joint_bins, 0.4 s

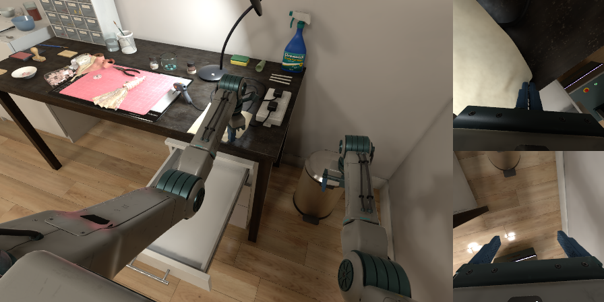R joints 42 -9 52 -16 -96 13, 713 -169 670, -1 -16 -99, -14 -98 16, 110. L joints 48 1 58 1 -105 -45, 742 245 764, 0 -1 -100, -71 -71 0, 2. Torso joints 660. Head 21 46. Camera 130 29 1371, 65 25 -72, 36 -93 0

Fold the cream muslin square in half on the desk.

128 128 129 128 128 128 255 129 143 149 164 114 174 3 128 128 128
